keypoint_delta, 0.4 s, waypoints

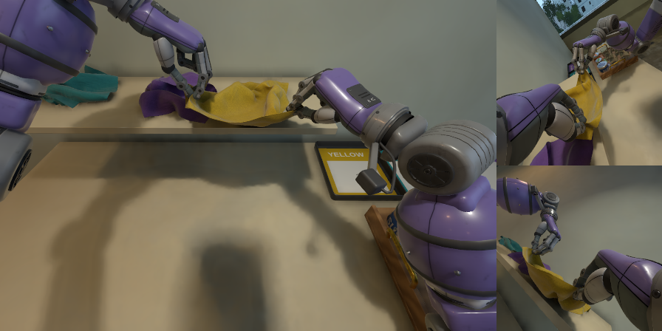R 90 199 342, -44 62 65, -34 -78 52, 0, tips 14 43 124, 24 49 125, 6 50 125, -10 43 56. L -110 181 373, 0 100 0, -99 0 -17, 0, tips 16 -46 122, 23 -58 125, 4 -54 124, -10 -43 56. Base. Head 0 46. Camera 1296, 0 72 70, 100 0 0

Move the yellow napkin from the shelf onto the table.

R498486501507510494507512496t505532483i494484492m499484490r500500500 L498492493507500503506499506t502478489i498513495m501510495r500500500
